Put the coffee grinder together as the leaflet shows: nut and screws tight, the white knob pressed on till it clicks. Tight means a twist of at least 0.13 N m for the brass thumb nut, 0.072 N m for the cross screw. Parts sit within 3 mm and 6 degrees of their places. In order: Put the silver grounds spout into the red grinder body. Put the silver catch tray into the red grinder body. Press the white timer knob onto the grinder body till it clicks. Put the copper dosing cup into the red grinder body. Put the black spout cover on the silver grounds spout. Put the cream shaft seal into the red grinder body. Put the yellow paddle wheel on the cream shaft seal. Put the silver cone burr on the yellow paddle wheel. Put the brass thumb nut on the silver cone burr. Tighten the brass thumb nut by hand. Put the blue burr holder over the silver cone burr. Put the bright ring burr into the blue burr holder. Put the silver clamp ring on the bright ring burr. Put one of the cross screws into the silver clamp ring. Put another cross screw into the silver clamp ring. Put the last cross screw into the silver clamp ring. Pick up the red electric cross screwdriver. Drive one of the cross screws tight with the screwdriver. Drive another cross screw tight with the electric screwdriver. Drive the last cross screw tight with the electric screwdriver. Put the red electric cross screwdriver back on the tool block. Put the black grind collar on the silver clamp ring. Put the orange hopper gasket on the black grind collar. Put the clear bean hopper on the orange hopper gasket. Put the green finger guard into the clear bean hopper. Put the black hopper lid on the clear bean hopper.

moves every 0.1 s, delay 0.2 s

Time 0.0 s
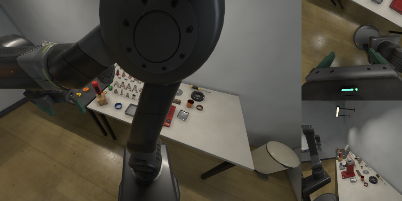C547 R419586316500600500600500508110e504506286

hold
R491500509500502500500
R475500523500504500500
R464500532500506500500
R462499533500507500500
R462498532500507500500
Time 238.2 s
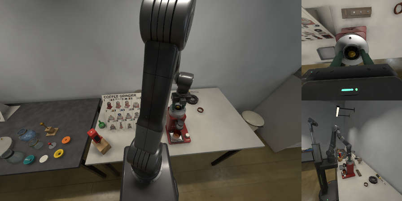C547 R548642368500600500600500509057e510512321

hold
hold
hold
hold
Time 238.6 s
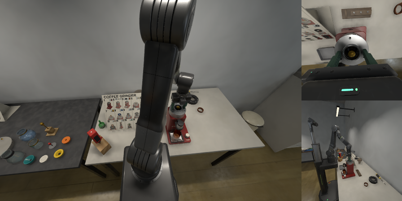C547 R548642367500600501600500509064e510512321

hold
hold
R499500500500500500492
hold
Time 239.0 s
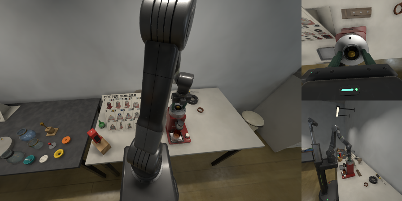C547 R548642367500600501600500509064e510512321

hold
hold
hold
hold
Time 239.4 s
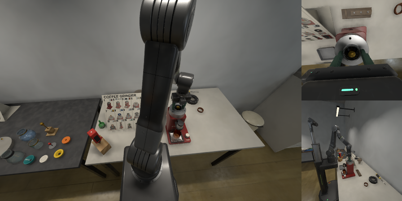C547 R548642368500600501600500509057e510512321

hold
R499499500
hold
hold
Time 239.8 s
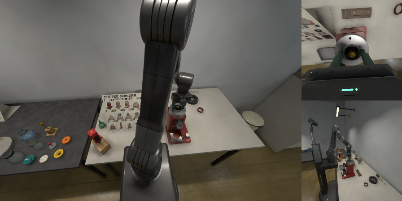C547 R548642368500600501600500508057e510512321

hold
R499499499500500500508
hold
hold
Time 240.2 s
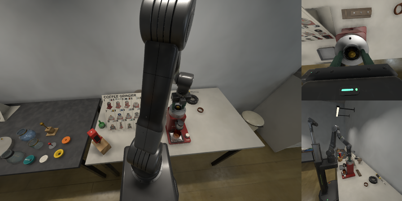C547 R548642368500600501600500509057e510512321

hold
hold
hold
R500500500500500500496
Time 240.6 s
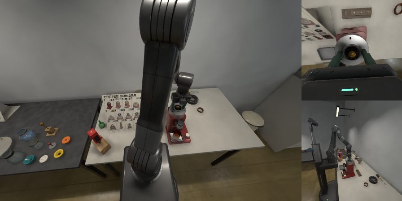C547 R548642368500600501600500509065e510512321

hold
R500500499
R500500499500500499506
hold
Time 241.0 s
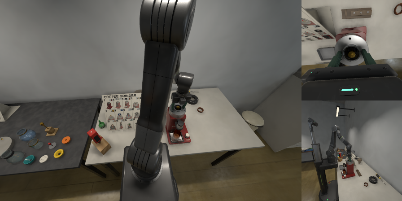C547 R548642368500600501600500509061e510512321

R499500499500500500500
hold
R500500499500500500495
hold
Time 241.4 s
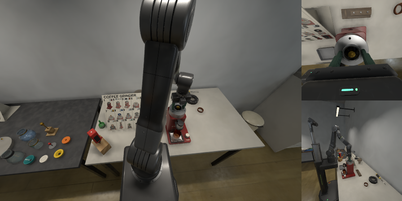C547 R548642368500600501600500508061e510512321

hold
R499499499500500500505
hold
hold
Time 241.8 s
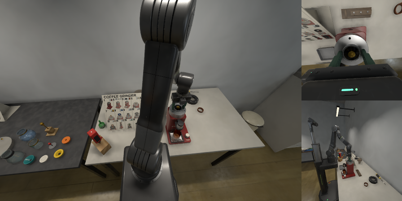C547 R548642368500600501600500508061e510512321

R500500500
hold
hold
hold
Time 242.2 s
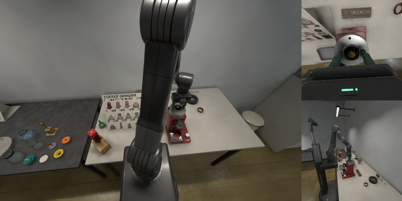C547 R548642368500600500600500508057e511512321

hold
hold
hold
hold
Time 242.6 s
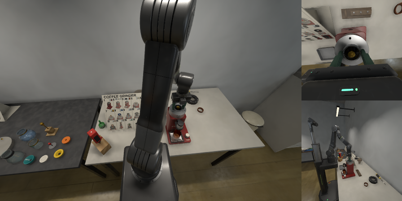C547 R548642368500600501600500508057e511512321

R499499499500500500514
R499499499500500500508
hold
hold
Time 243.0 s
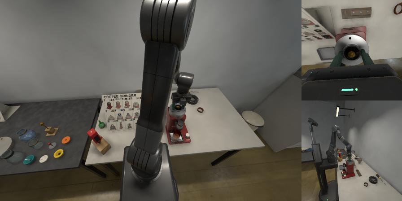C547 R548642368500600500600500508057e510512321

hold
hold
hold
hold
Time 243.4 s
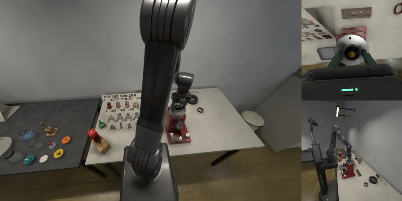C547 R548642368500600500600500508065e510512321

hold
hold
R499487500
R500476500500501500460
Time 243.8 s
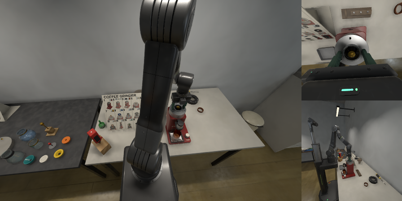C547 R548642368500600500600500508065e510512321

R504474504500506500460
R508480511500511500460
R510490515500515500500
R511499517500517500474
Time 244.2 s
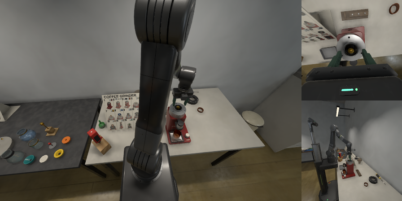C547 R550632370500600501600500500046e509510316

R511503518500518500500
R510503518500518500500
R510502517500518500500
R510501517500518500500
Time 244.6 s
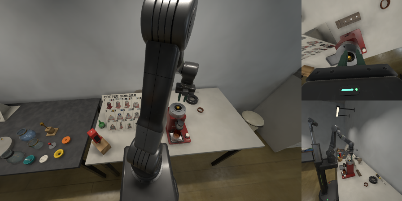C547 R554632377500600500597500476025e511512321

R510501517501518499500
R510502518501518499500
R509501518500517500500
R509501518500517500500
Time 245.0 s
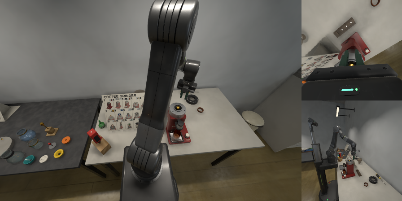C547 R560633386501600501585500447020e515516329

R511501518501518500500
R512501517500518500500
R511502516500518500500
R510504516501518500503
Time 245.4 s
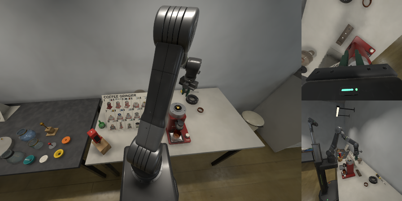C547 R565634394500600500567500426020e519520336

R508508513501517500500
R506512511500517500500
R504517507500518500495
R502521504500518500500
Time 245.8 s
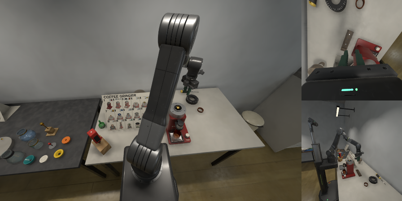C547 R569638401500600500545500411023e522524342

R501523502501518500500
R501524503501518499505
R501525503500518499500
R501525503500517500500
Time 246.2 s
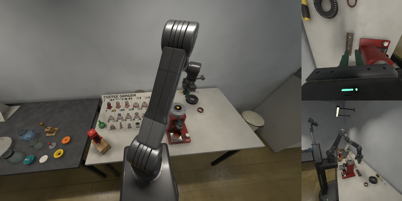C547 R570647402500600500522500402018e525528346

R501525502501517500500
R501525502501518500500
R501525503500518500500
R501528503500517500500
